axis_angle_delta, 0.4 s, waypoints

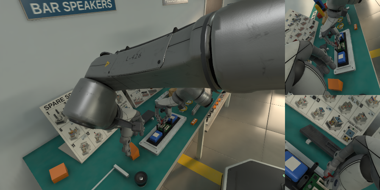R 602 195 65, 8 5 -100, 100 -2 8, 0, tips 17 44 134, 26 60 135, 7 59 135, -11 47 60. L 566 486 218, 0 0 -100, -21 98 0, 66, tips 12 -10 134, 26 -92 135, 7 -92 135, -11 -44 71. Base. Camera 347 744 565, 48 -73 -49, -86 -49 -11

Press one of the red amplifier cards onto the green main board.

right position: 0.0 0.0 -0.3; rotation: -0.14 0.05 0.99 3.9; thumb: -0.5 1.4 -0.6; index: -0.1 -0.7 -0.3; middle: 0.0 -0.7 -0.3; ring: 0.0 0.0 0.0
left position: 0.0 0.0 0.0; gripper: 6.6; thumb: 0.0 0.0 0.0; index: 0.0 0.0 0.0; middle: 0.0 0.0 0.0; ring: 0.0 0.0 0.0
base: 0.0 0.0 0.0
